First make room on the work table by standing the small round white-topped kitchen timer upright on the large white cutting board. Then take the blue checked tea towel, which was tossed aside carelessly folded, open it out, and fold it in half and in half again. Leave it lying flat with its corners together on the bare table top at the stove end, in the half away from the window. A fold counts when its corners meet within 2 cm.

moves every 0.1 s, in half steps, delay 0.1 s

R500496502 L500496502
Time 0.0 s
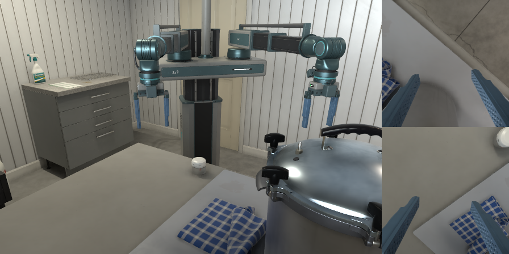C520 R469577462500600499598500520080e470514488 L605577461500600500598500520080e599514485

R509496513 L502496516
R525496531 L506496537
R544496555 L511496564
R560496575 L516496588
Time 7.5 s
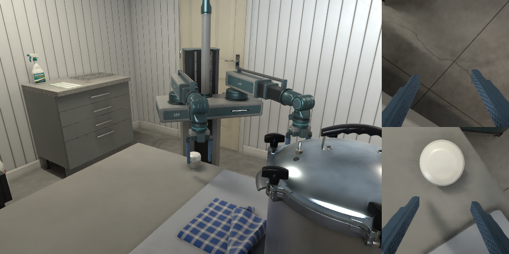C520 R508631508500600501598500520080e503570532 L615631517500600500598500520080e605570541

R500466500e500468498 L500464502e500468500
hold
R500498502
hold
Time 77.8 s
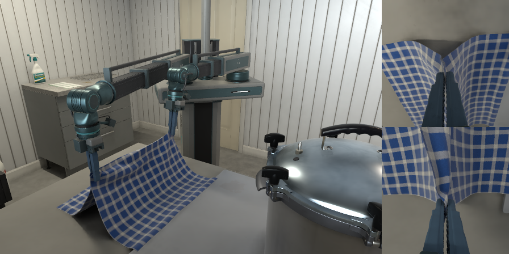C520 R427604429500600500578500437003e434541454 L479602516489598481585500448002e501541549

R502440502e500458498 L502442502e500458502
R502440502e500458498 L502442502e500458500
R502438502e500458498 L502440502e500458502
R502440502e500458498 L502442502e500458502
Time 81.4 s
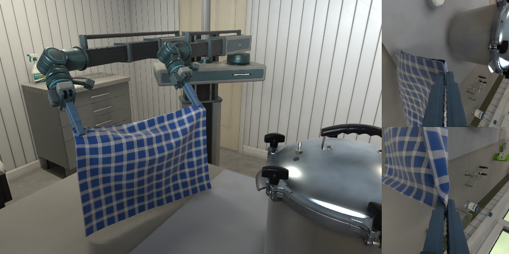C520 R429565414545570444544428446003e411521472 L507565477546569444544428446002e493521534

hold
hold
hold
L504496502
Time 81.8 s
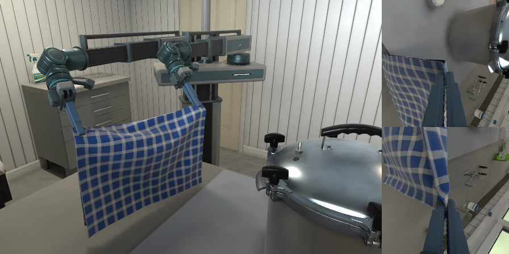C520 R429565414545569444544428446003e411521472 L507565477545569444544428446002e493521533

hold
hold
hold
hold
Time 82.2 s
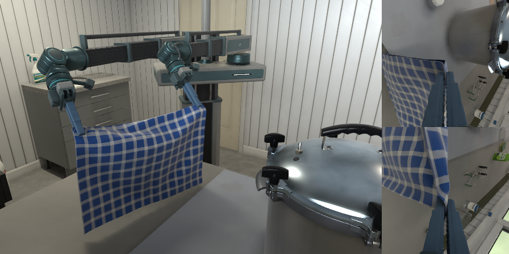C520 R429565414545569444544428446003e411521472 L507565477545569444544428446002e493521533

hold
hold
hold
hold
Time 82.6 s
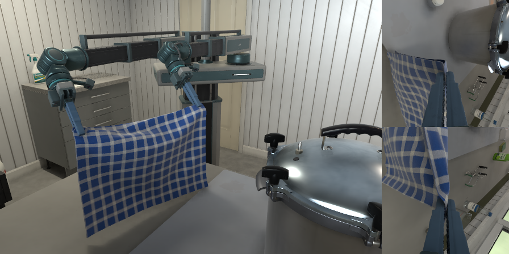C520 R429565414545569444544428446003e411521472 L507565477545569444544428446002e493521533

hold
hold
hold
hold
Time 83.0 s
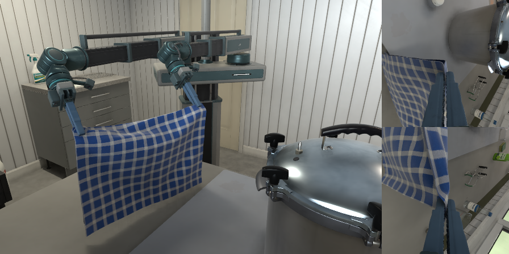C520 R429565414545569444544428446003e411521472 L507565477545569444544428446002e493521533

hold
hold
hold
hold
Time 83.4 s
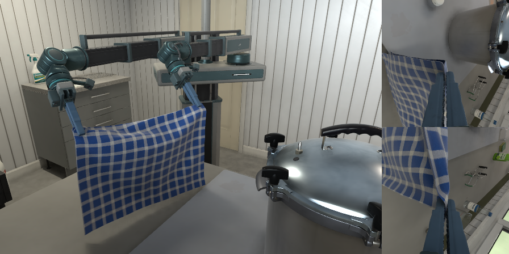C520 R429565414545569444544428446003e411521472 L507565477545569444544428446002e493521533

hold
hold
hold
hold
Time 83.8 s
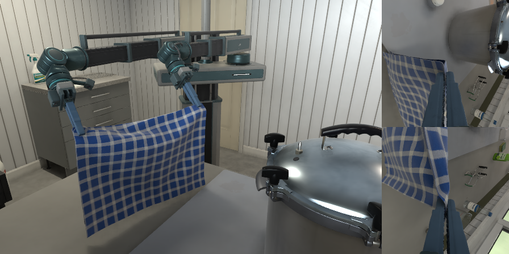C520 R429565414545569444544428446003e411521472 L507565477545569444544428446002e493521533

hold
R497508510506500505500 L497508510506500505500
R492520517513500511500 L490520517511500509500
R483530528518500516500 L481530528519500514500
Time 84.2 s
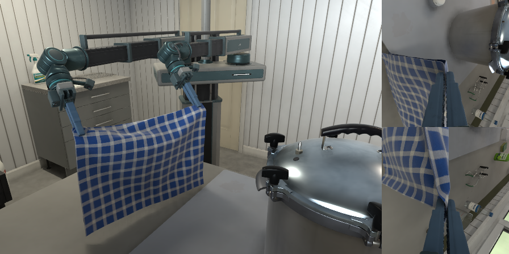C520 R428568415542574447547433443003e411521472 L506567479543573447546432443002e493521533

R471534541522500519500 L471538541524500519500
R462534550524500519500 L462538550524502521500
R458532556524500521500 L458534556524502521500
R458530556526500521500 L458532556526500521500
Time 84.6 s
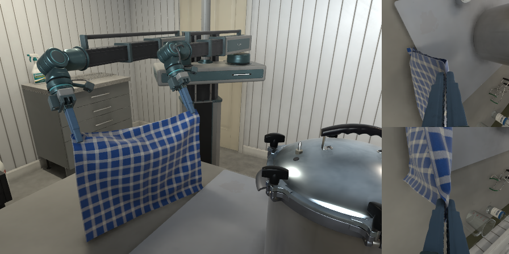C520 R421575424533586460554448434003e411521473 L499575487533585459553448434002e493521534

R460528554528500521500 L460530554528500523500
R467524545528500523500 L467526547528500523500
R472520539529500525500 L474522539530500523500
R478514532529500525500 L479516530530500523500
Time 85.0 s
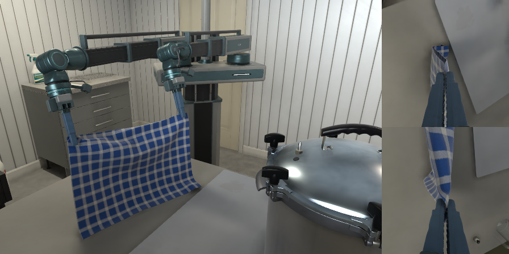C520 R411582435515597482561476425003e412521470 L490582499515597481561476424002e494521532

R483508522528500523500 L483510524528500523500
R490502517522502519500 L488504517524500519500
R493498513517500514500 L493500513517500514500
R497496508509500507500 L497496508509500507500
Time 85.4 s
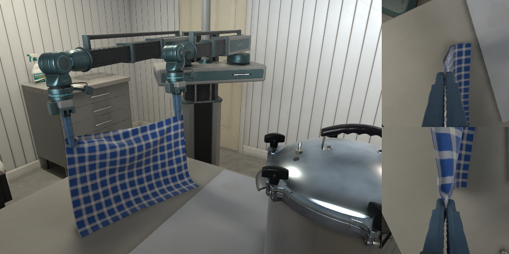C520 R409584439502600497563497422003e417521464 L487584502502600498563497422002e498521526

L502496504
hold
hold
hold
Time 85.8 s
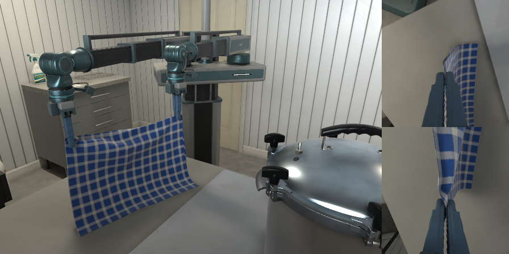C520 R408584439500600500563500422003e417521463 L487584503500600500563500422002e499521525

hold
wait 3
L502498502500500502500
R502504504e500508500 L502504502e502508500
R502518504e500524500 L502520502e500524500
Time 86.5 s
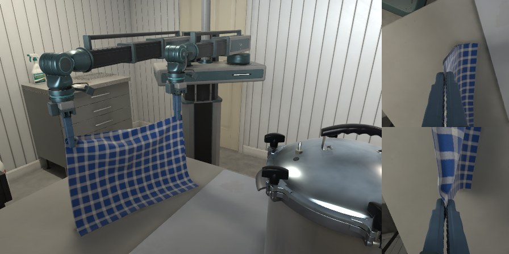C520 R408586439500600500563500422003e417522463 L487585503500600500563500422002e499522525

R502534502e500536498 L502536502e498536500
R500546500e500544498 L502548502e498544500
R502552502e500544498 L502552502e498544500
R502550502e500542500 L502552504e498542500
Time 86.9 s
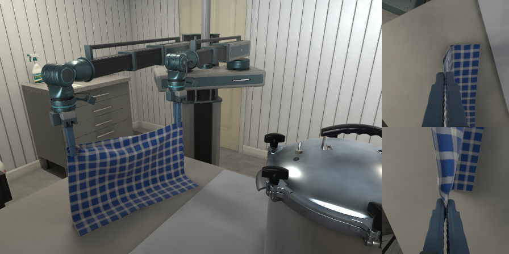C520 R408595439500600500563500422003e417531463 L487595502500600500563500422002e499531525

R502546502e500542498 L502548504e498542500
R502534502e500540498 L502536502e498540500
hold
hold
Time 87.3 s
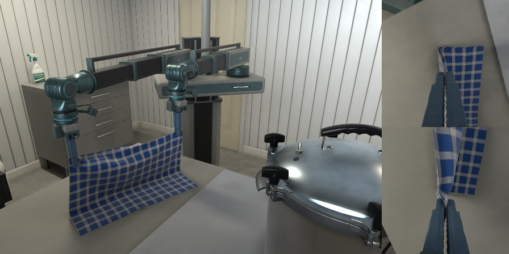C520 R408602439500600500563500422003e417539463 L487602503500600500563500422002e499539525

hold
hold
hold
hold
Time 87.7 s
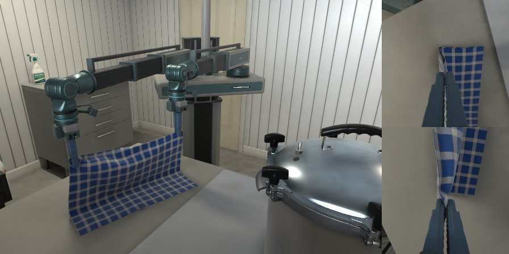C520 R408602439500600500563500422003e417538463 L487601503500600500563500422002e499538525

hold
R490496515 L490496515
R479496530 L479496530
R465494546 L465496544
R460494552 L458496554500498500500
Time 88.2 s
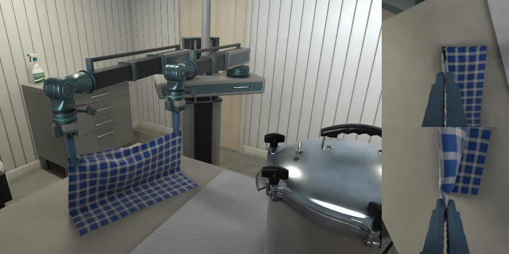C520 R405602443500600500563500422003e413539468 L483602507500600500563500422002e495539530

R463496546500498500500 L465496548
R474496533 L474496533
R488496519 L488496517
L497496508
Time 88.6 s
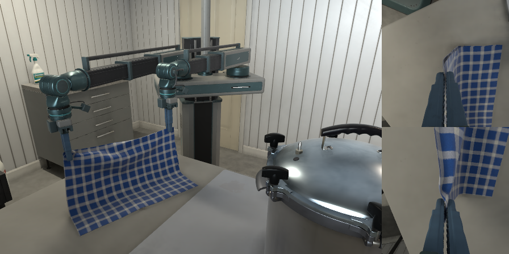C520 R397602452500600500563500423003e408539475 L476601515500600500563500423002e490539536

hold
hold
hold
hold
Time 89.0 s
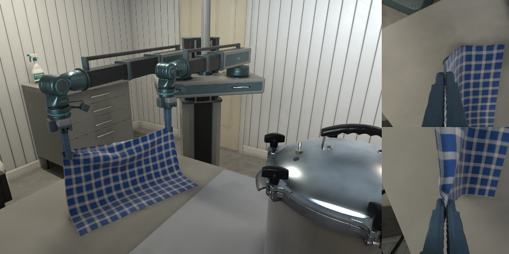C520 R397602452500600500563500423003e408539475 L476601516500600500563500423002e490539537

R502496502
hold
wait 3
R502502502e500508500 L502504502e498508500
R502518502e500522500 L502520502e498522500
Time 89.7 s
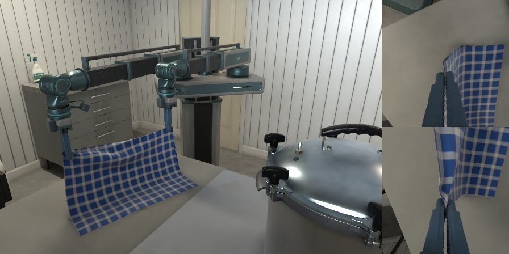C520 R397602452500600500563500423003e408539475 L476602516500600500563500423002e490539537

R502534502e500536500 L502536502e498536500
R502546502e500544500 L502546502e498544500
R502550502e500544500 L502550502e498544500
R500546502e500542498 L502548502e498542500
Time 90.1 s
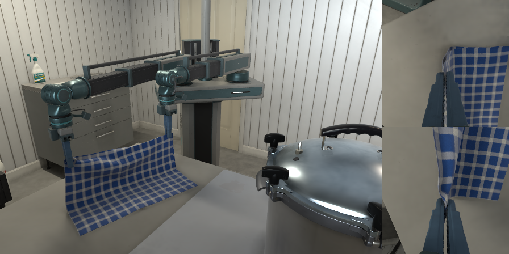C520 R398613452500600500563500423003e408548475 L476613516500600500563500423002e490548537

R500538502e500542498 L502540502e498542500
R502522502e500526500 L500524502e498526500
hold
L502494502
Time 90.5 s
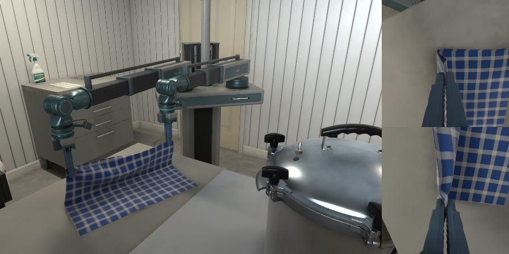C520 R398617452500600500563500423003e408554475 L476617516500600500563500423002e490554536

hold
hold
hold
hold
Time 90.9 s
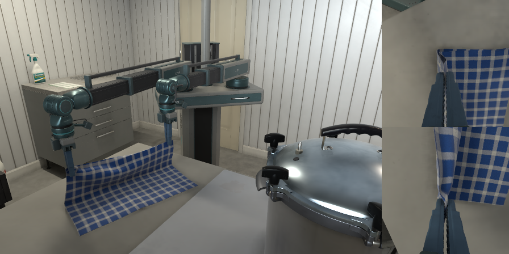C520 R398617452500600500563500423003e408554475 L476617516500600500563500423002e490554536

R483494526496500498500 L483496524498500504500
R465494548492500495500 L465496548495500508500
R455494558491502493500 L457496560495500508500
R462494552493502493500 L460496552497500508500
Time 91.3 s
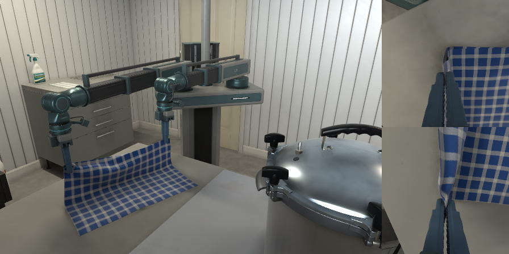C520 R391617460503600495563494422003e401554485 L469617524496600497563500423002e488554545

R478494532494500495500 L476496532
R495494511
hold
hold
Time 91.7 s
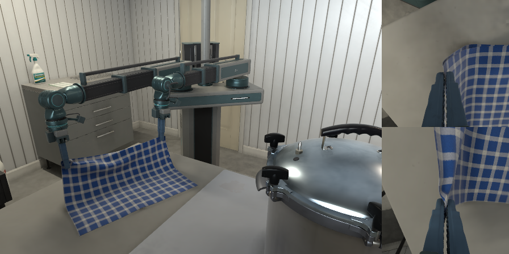C520 R388617464506600493563491423003e398554490 L466617527494600497563501423002e486554549

hold
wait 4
R500500502 L500502502
R500514502e500518498 L500516502e498518502
R502530502e500534498 L502532502e500534502
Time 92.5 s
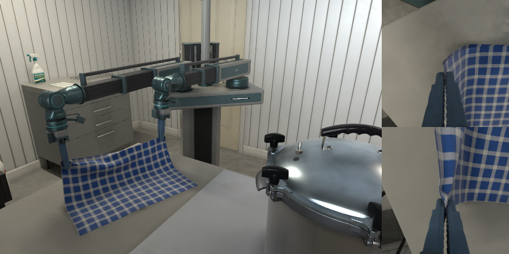C520 R388620464505600493563491423003e397556490 L466620527494600497563501423002e486556549

R502542502e502542498 L502544502e500542500
R502546502e500544498 L502548502e500544500
R502542502e500544498 L502544502e500544500
R502532502e500536498 L502534502e500536502
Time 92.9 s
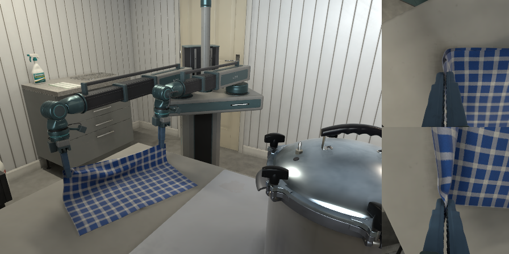C520 R388630464505600493563491422003e398566490 L466630528494600497563501423002e486566549

R500514502e498518498 Le500518500
R500498502e498502498
Re500498498
hold
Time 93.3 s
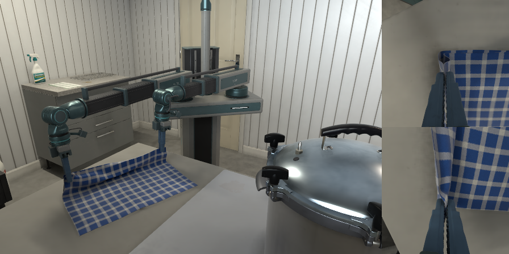C520 R388631464505600493563491422003e398568490 L466631528494600497563501423002e486568549

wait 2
R488496519496500498500 L488498519498500504500
R476494536492500495500 L474496535495500510500
R469492543491500493500 L467494543495502510500
R474492537491500493500 L472494539497502510500
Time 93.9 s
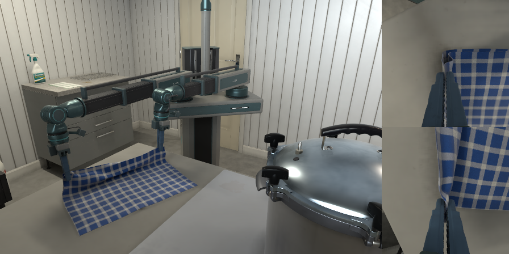C520 R383630470509599489562486423003e392568498 L461630533490599494563502422002e485568556

R483494522 L483496522
L495496510
L500496502500500502500
hold
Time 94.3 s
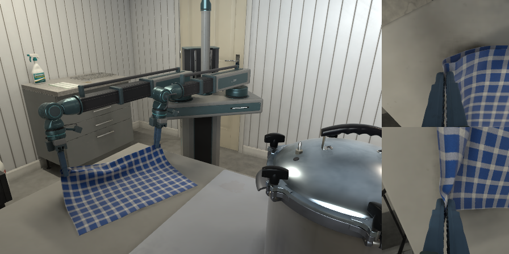C520 R381630473511599486562483423003e389568502 L459630536487599494562503422002e485568559

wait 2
R502496502 L502498502
R502506502e498510498 L502508502e498510500
R502522500e498526498 L502524502e498526500
R502538500e498538498 L502538500e496538498
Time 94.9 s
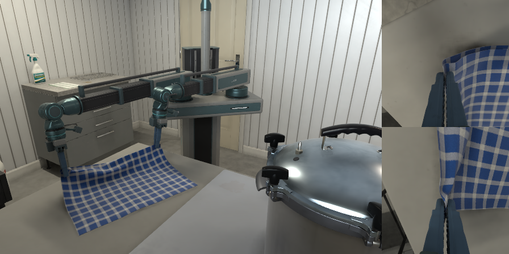C520 R381632473510599487562483423003e389571502 L459632536486599494562504422002e485571559

R502542502e498542498 L502544500e496542498
R502540502e498544500 L502542502e496544500
R500532502e496536500 L502534502e498536500
R500514502e496518500 Le498518500
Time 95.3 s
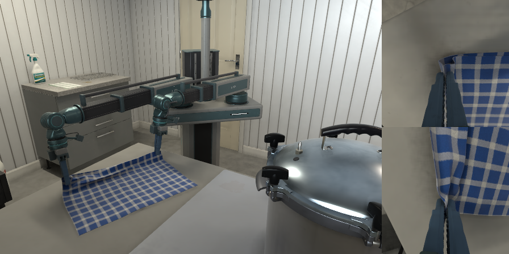C520 R381642473510599487562483423003e389580502 L459642536486599494562504422002e485580559

Re498502500 L500500502
hold
hold
L502496500
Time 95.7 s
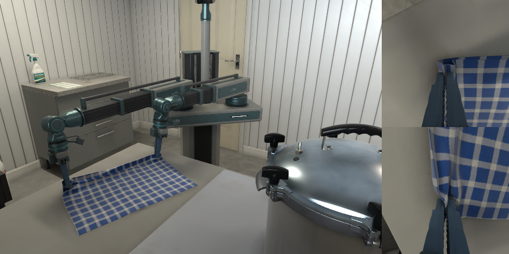C520 R381643473510599487562483423003e389581502 L459643536486599494562504422002e485581559

hold
R497494506 L497496506
R493494511498498498500 L493496513502500500500
R488494519 L488498519
R483496524498500498511 L483498522504500502514
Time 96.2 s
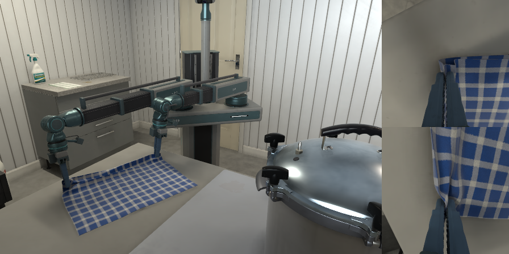C520 R380643474512598486562482424003e387581504 L458643538486599494562504422002e484581560

R481496526 L483498524504500502510
R483494524498500500518 L485496523502500502518
R483496524 L488496519
R479496528500500500510 L488496517502500500520
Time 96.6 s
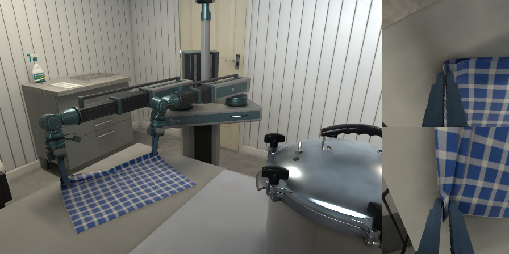C520 R376643479512598485562481424021e383581509 L454643542485599496562506422015e481581563

R476496532 L488498517
R474496533 L488498519
R476496532 L490496517
R483496524 L493496511
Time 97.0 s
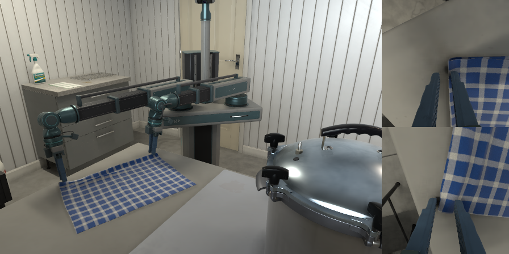C520 R369643487512598485562481424027e379581515 L451643546485599497562507422028e479581565

R491496513 L495496506
R497496506
hold
L502496502
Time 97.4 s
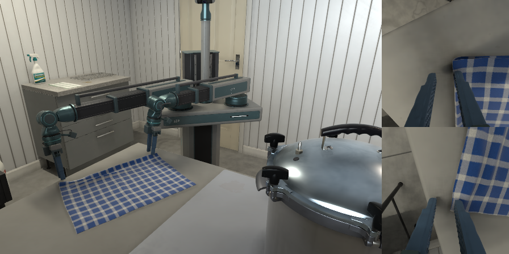C520 R368643489512598485562481424027e377581517 L450643547485599497562507422028e478581566

hold
R502488500e500492500 L502490502e500492502
R502472500e498476500 L502474502e500476502
R502458502e498464500 L502458502e500464502
R502452502e498458500 L502454502e500458502
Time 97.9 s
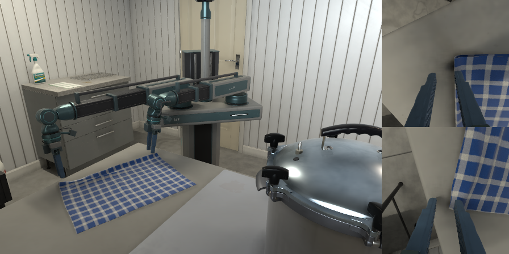C520 R368637489512598485562481424027e378576516 L450637547485599497562507422028e478576566

R502458502e498464500 L502460500e500464502
R500474500e498478500 L500474500e498478500
hold
R502496502
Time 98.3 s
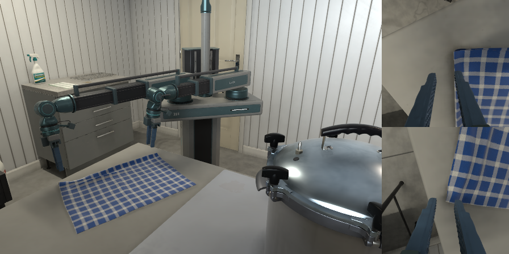C520 R368633488512598485562481424027e377571516 L450633547485599497562507422028e478571566

L502498502
hold
hold
R500496496500492502503 L503496490500494500500
R499496492500482504500 L502496478500488500503
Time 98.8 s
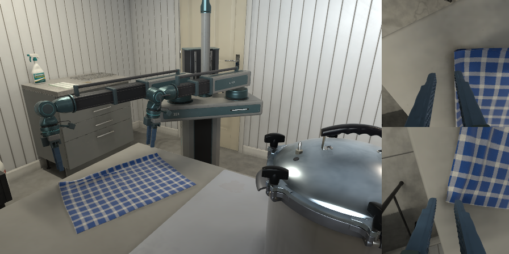C520 R368633489512598485563481424027e378571516 L450633547485599497563507423028e478571565

R497496488498474504500 L502498466502484498500
R496496485497468506505 L503498458504480498504
R496496483497464508500 L503498452504478498500
R496496483499464506500 L505498454502476498505
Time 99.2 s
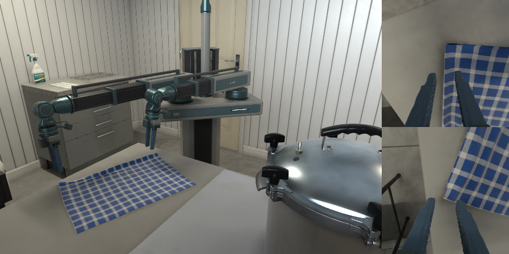C520 R367633485511598487580483443032e377571512 L450633537487599497574508434028e477571557

R496496485499464506500 L505498454502476498500
R496496483497464508500 L503498454502478500507
R496496483497466506500 L503496454502478500500
R496496483499464506503 L505496454504476498500
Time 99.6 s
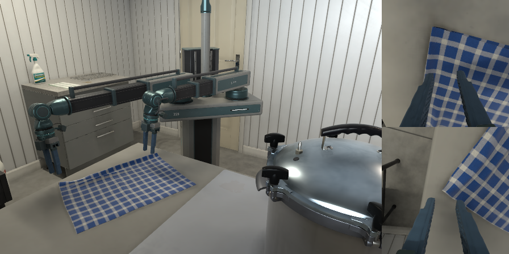C520 R366633481510599489594487467032e376571507 L451633526488599497585509448035e476571547

R496496483499464506500 L503498454504476498500
R496496485497466506505 L503498452502478498500
R496496485497464506500 L503498452502478498500
R496496483499464506500 L503498454502478498503
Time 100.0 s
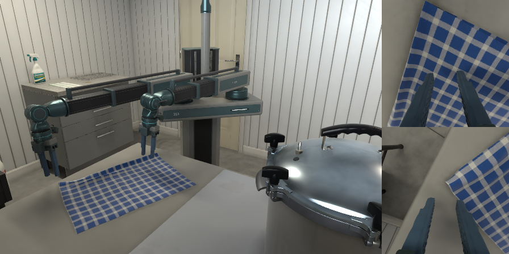C520 R365633478509599490599491491037e375571503 L451633517490599498592509462035e474571536

R496496483499464506500 L503498454502476498500
R496496483500464504500 L503498454502476498505
R496496483500464504500 L503496454500478498500
R496496483499464506504 L505496454500478498505
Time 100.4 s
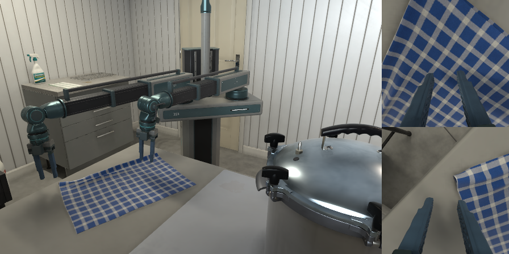C520 R363634473507599493597495522037e375571497 L452634505492600498598507482040e473571526

R496494485499464506500 L505496454502476498500
R496496485500464504505 L503496454502476498500
R496496483500466504500 L503496454500478498500
R496496483500464504500 L503496452500478498503
